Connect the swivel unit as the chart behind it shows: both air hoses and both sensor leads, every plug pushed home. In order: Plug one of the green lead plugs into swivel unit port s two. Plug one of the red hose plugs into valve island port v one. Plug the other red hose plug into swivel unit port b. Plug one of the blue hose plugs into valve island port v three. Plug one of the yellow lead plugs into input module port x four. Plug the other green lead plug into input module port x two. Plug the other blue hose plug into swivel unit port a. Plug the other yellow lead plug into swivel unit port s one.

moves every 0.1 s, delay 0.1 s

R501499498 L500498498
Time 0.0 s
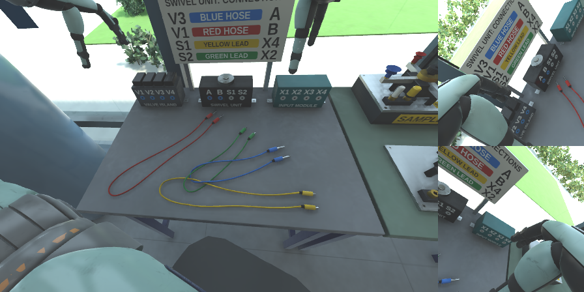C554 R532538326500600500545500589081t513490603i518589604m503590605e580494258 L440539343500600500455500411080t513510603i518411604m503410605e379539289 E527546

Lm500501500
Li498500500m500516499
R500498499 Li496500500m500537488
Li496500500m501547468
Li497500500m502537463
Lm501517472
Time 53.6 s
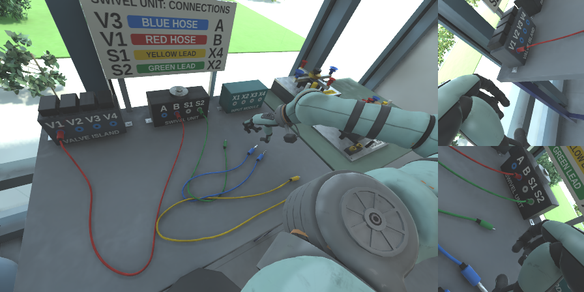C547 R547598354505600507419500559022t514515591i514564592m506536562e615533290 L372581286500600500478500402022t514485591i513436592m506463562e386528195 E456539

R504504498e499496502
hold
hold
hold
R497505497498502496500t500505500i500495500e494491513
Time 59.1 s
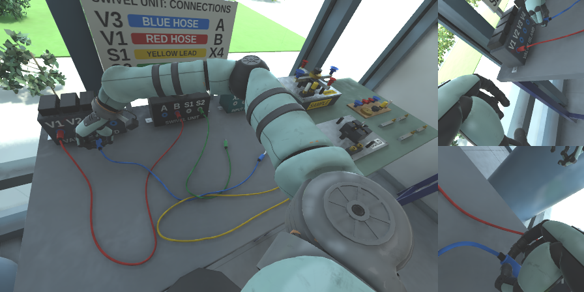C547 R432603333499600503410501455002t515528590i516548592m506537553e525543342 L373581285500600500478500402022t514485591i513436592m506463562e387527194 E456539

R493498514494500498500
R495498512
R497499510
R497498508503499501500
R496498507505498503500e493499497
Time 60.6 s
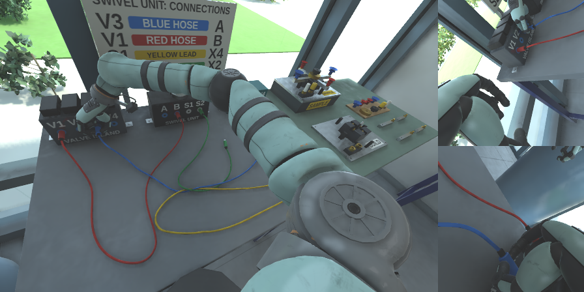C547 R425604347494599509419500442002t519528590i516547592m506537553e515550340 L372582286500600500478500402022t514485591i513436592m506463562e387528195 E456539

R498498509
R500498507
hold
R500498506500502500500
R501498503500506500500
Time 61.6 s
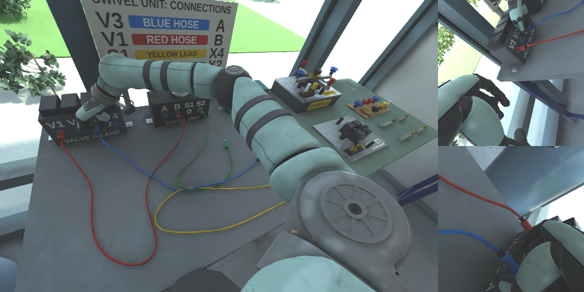C547 R425604347494599509412499453001t518529590i515548592m506537553e517548339 L373582286500600500478500402022t514485591i513436592m506463562e387528194 E456539

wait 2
R502498500t500513493i503486491
Rt501500500i500499500
Rt500499500i500501500
R501499500t500498500i500501500
R501497499t500498499i500501499
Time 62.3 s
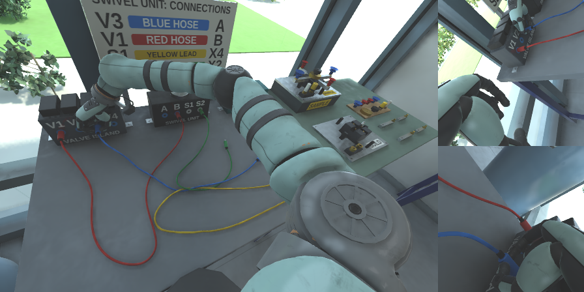C547 R425603347494599509411499454004t518527590i515549593m506537553e517548340 L373582286500600500478500402022t514485591i513436592m506463562e387528194 E456539

R502492498t500497499i500502499
R503485495500499500500t499492501i499509499m500499503
R505478491t497489501i498514499m500500505
R507470487500501500500m500500506e506480502
R509464484499503499500t497495500i499506500m500500505e508474501
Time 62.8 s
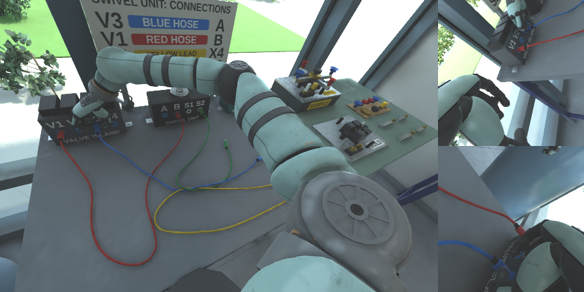C547 R426598345494599509412499453015t517519591i514558592m506537555e519545340 L373582286500600500478500402022t514485591i513436592m506463562e387528194 E456539

R509459484497506498500t498499500i500502500m500500505e508473499
R508455486496509498500e506471497
R505458491495511498500
R502463496495511498500
R501473499496509498500
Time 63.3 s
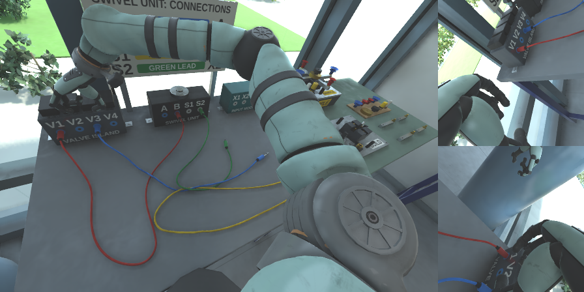C547 R429576338498600505406500466023t514515591i514564592m506537562e524529340 L373581286500600500478500402022t514485591i513436592m506463562e387528194 E456539

R501483500497506499500
R501490500
hold
hold
hold
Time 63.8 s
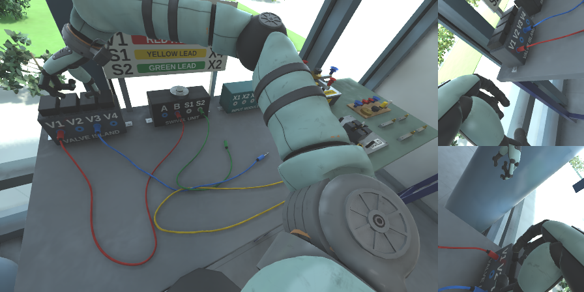C547 R430568338500600500403500475023t514515591i514564592m506537562e525524338 L373582286500600500478500402022t514485591i513436592m506463562e387528194 E456539

R501499499
hold
B500495495
B500485486
B500475477
L506497504500500501500 B499466468
L505497503 B499457459
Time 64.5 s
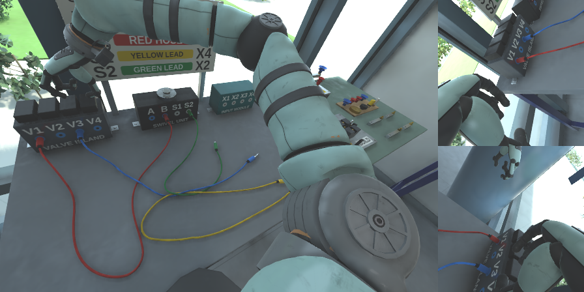C547 R430568338500600500403500475023t514515591i514564592m506537562e523525338 L374582286500600500478500402022t514485591i513436592m506463562e387528192 E456539

B499449452
B498442446
B497438442
B497436439
B497434438
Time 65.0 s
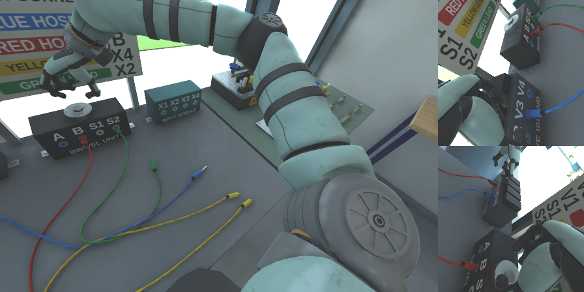C547 R430568338500600500403500475023t514515591i514564592m506537562e520524336 L373582286500600500478500402022t514485591i513436592m506463562e386527188 E456539

B497434438
B497436440
B497440443
B498446449
B498453456
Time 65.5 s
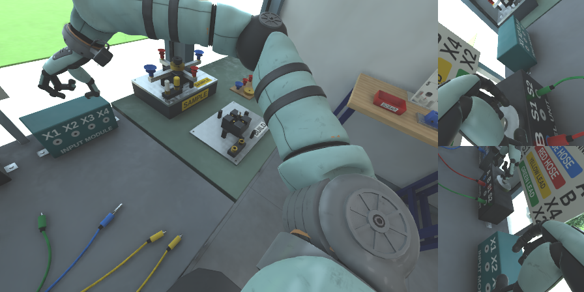C547 R430568337500600500403500475023t514515591i514564592m506537562e520524335 L373581285499600500478500402022t514485591i513436592m506463562e385527188 E456539

B499462463
B500470471
B500480481
B500491491
hold
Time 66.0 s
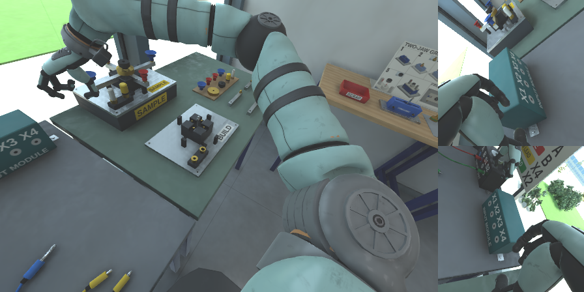C548 R429568337499600500403499475023t514515591i514564592m506537562e523524337 L372581285499600500478500402022t514485591i513436592m506463562e386528192 E456539

hold
hold
hold
hold
hold
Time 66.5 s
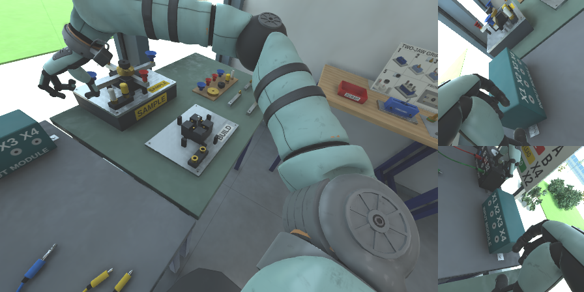C547 R430568338500600500403500475023t514515591i514564592m506537562e525524338 L373582286500600500478500402022t514485591i513436592m506463562e387528194 E456539

hold
hold
E503500
E518500
E545500
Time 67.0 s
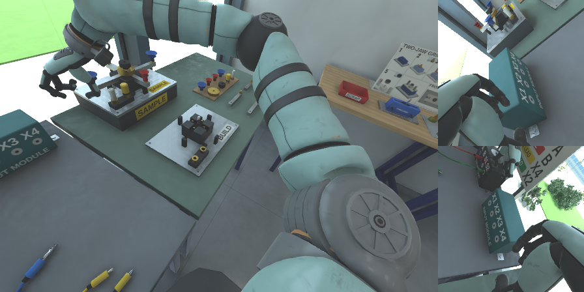C547 R431568338500600500403500475023t514515591i514564592m506537562e526524338 L373582287500600500477500403022t514485591i513436592m506463562e387528195 E456539

E576500
E606500
E630500
E646500
E652499
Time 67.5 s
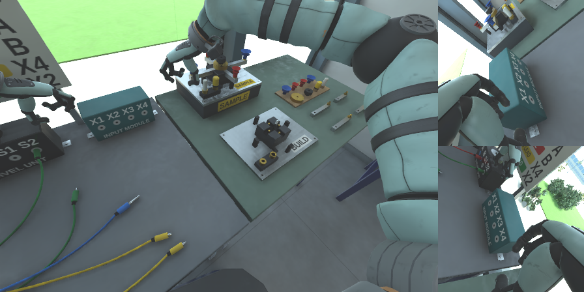C551 R490567359500600500403500525023t514515591i514564592m506537562e574523313 L416580340500600500434500425022t514485591i513436592m506463562e383527253 E485539

E650499
E637499
E616500
E588500
E554500
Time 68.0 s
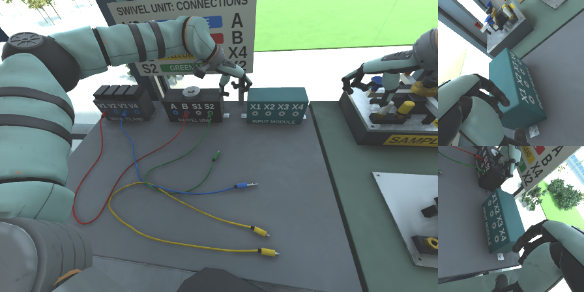C550 R580568332500600500445500583023t514515591i514564592m506537562e611524242 L512581369500600501401500489022t514485591i513436592m506463562e430527326 E528539

hold
hold
hold
hold
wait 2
L499499493500504500500
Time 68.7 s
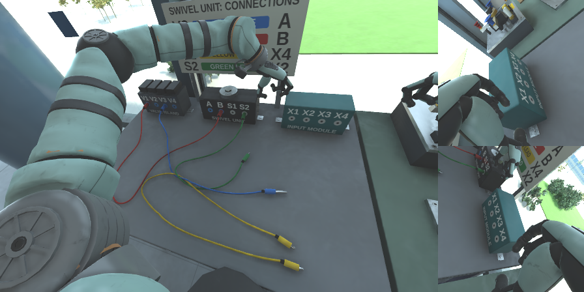C549 R593568320500600500456500590023t514515591i514564592m506537562e612524227 L531581366500600501400500503022t514485591i513436592m506463562e443527334 E536539

L499500486500509500500
L498501476501516500500
L498502466501524500500
L497503457501530500500
L496505450501535499500
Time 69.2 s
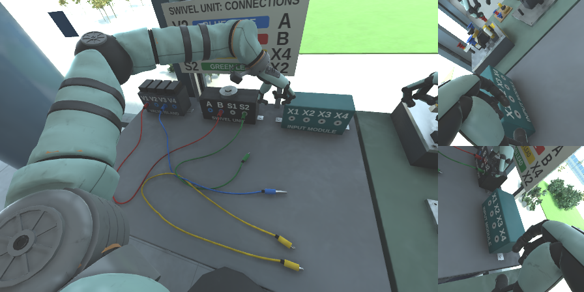C549 R593568320500600500456500590023t514515591i514564592m506537562e612524227 L530582356500600502404500527022t514485591i513436592m506463562e442528334 E536539

L496505447501538499500
L497504447500538500500
L497505447500538500500
L496505447500538499500
L496505446500538499500
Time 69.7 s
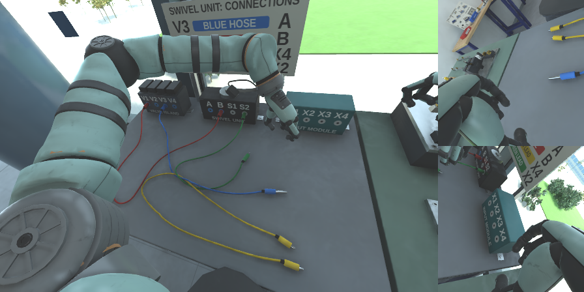C549 R593568320500600500456500590023t514515591i514564592m506537562e612524227 L528586329504600503443500582022t514485591i513436592m506463562e445530335 E536539

L496505446500538499500
L497505447500538499500e532498499
L497505448499538499500e537498497
L496505448499537499500e538502496
L496506450500535499500
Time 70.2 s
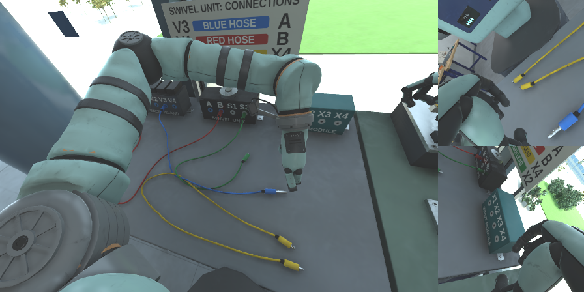C549 R593568320500600500456500590023t514515591i514564592m506537562e612524227 L527590300507600499513500599022t514485591i513436592m506463562e460530335 E536539

L496511455500529499500
L497515460499522500500
L497518468499514500500
L498518478499508499500
L498514486
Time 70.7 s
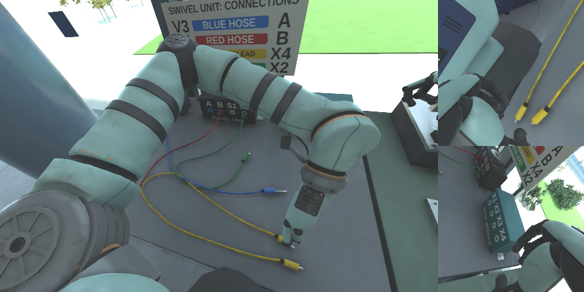C549 R592568320500600500456500590023t514515591i514564592m506537562e611524227 L525597277507600495558500581022t514485591i513436592m506463562e478534331 E536539

L498509492
L498503496500500500500
hold
hold
L499499500
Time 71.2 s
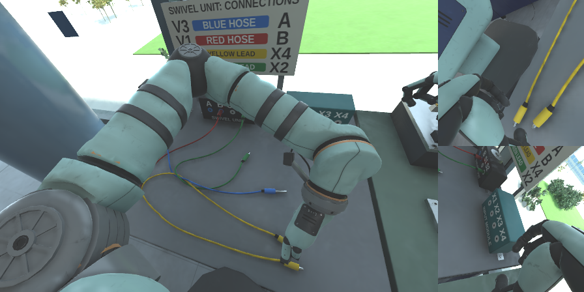C549 R593568320500600500456500590023t514515591i514564592m506537562e611524227 L525602272507600495561500579022t514485591i513436592m506463562e481537331 E536539

hold
hold
L499499500
hold
L499499500
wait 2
L495506502t500497500i500503500
L492513504500499499500t500495500i500505500
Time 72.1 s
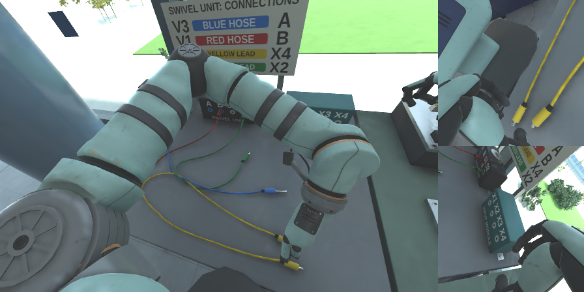C549 R593568320500600500456500590023t514515591i514564592m506537562e611524227 L524602273507600495561500579022t514485591i513436592m506463562e481537331 E536539

L491519505i501505500
L491522505500499499500i501505500
L494518502t501498500i501505500
L497512500i500505500
L498506499t500498500i500505500
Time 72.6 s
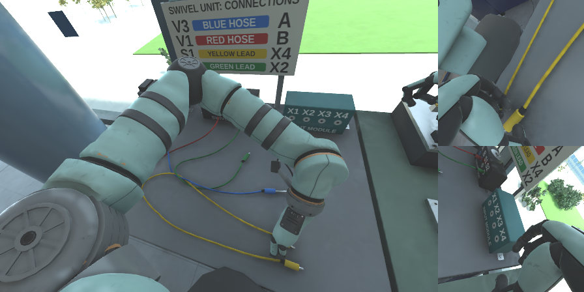C549 R593568320500600500456500590023t514515591i514564592m506537562e611524227 L521613275509599494559500580013t514479591i515444592m506463562e478543332 E536539

Lt500497500i500505500
L499499500500500500500t500496500i501505500
L500499500t500496499i500505500
Lt500496499i500505500
Lt500497500i500505501
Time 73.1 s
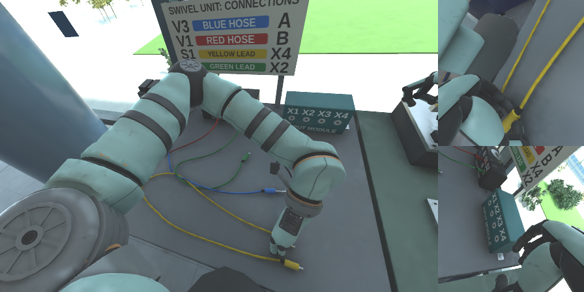C549 R593568320500600500456500590023t514515591i514564592m506537562e611524227 L521614275508599494560500580005t515475591i515451591m506463562e478544333 E536539

Lt500498499i500503499
L499498499t501490494i502510493m500500498
L499495500t502482489i504516487m500500497
L499490500t503480488i504518486
L499482499t503480489i502519486m500500497
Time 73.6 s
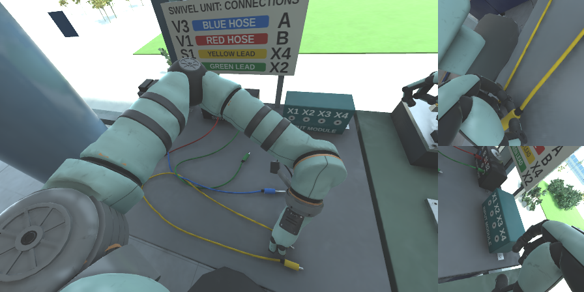C549 R593568320500600500456500590023t514515591i514564592m506537562e611524227 L521613275508599494559500580001t514472589i517454591m506463560e478543333 E536539

L500475499500499500500m500500497
L503471502500496500500t504481490i504519486
L506471507500491500500m500500497
L513476514500484500500
L520483520499476500500
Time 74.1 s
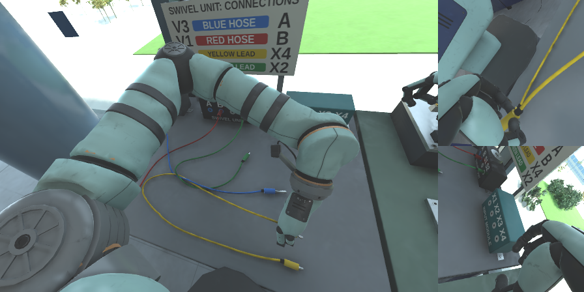C549 R593568320500600500456500590023t514515591i514564592m506537562e611524227 L523599278509599495551499586000t514471589i516454591m506463556e474536333 E536539

L526490526499469500500m500500498
L530495530500465499500
L532496532501463499500
L533496533501461499500i504519485m500499499
L533496532500461499500e497497500
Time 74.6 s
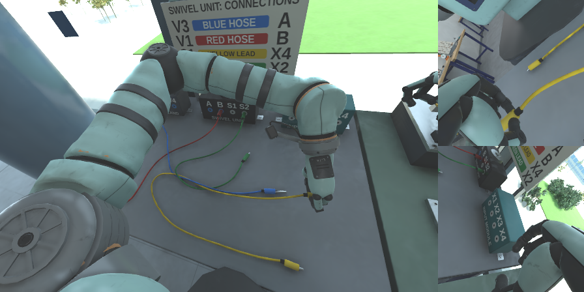C549 R593568320500600500456500590023t514515591i514564592m506537562e611524227 L540595294510599501490500599000t514471589i516454591m506463554e467536335 E536539

L532496532500462498500e500495499
L532497532501462498500e502497499
L533497532501461499500
L532497532501463499500
L530499531502466499500
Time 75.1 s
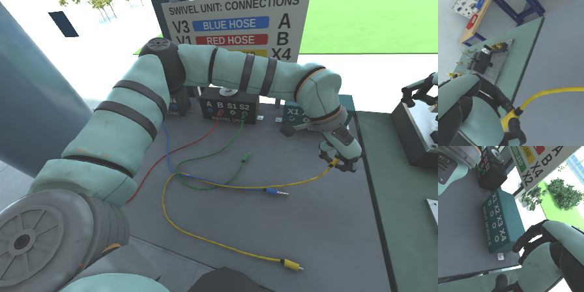C549 R593568320500600500457500590023t514515591i514564592m506537562e612524227 L558594313507599508426500567001t514471589i516454591m506462553e468534334 E536539

L526505528502472499500
L521510525501479499500
L514514522501487499500
L508517517501494499500
L504514511
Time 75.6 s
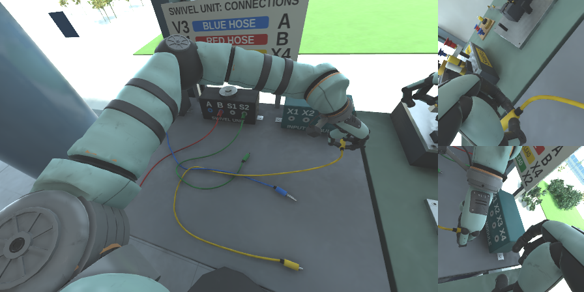C548 R593568320500600500457500590023t514515591i514564592m506537562e611524227 L570600327503599511405500532001t514471589i516454591m506462553e476533332 E536539

L502508506501499499500
hold
L499499499501500500500
L499499499
hold
